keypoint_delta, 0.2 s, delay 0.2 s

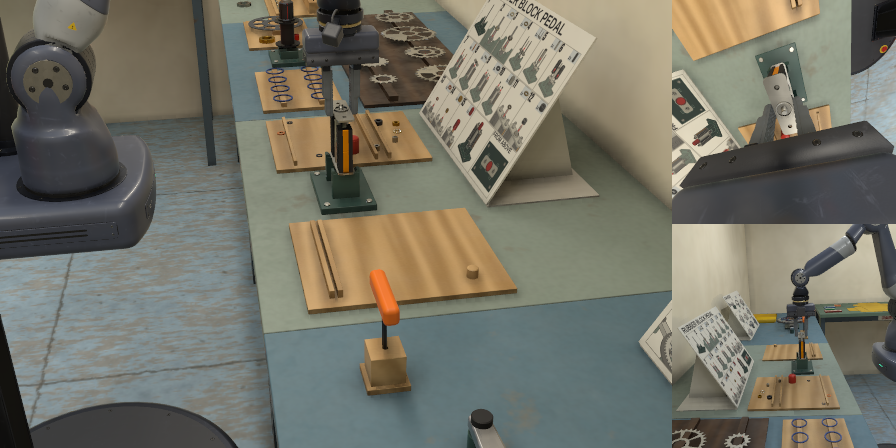R 0 452 1234, 0 100 0, -99 0 -16, 28. Base. Camera 1456, -1 47 88, 100 2 0

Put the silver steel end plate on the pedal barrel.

R499502499495500500504500501 B500500500
